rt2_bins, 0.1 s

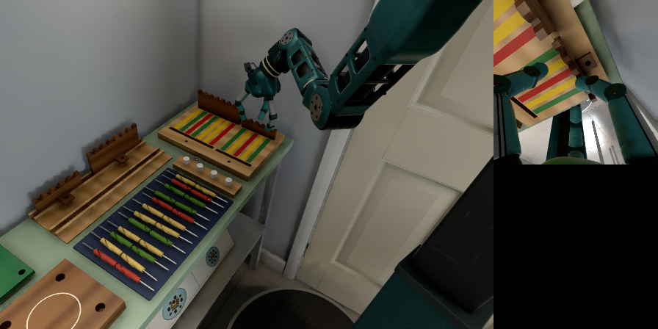R 499 -132 84, 1 -6 -100, -62 -78 4, 53, tips 0 -48 153, 7 4 152, -41 24 153. Base. Camera -108 453 653, 54 -50 -67, -60 -79 10

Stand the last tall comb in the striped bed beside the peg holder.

0 129 131 128 123 127 139 163 128 128 128 128 128 128 128 128 128 128 128 128
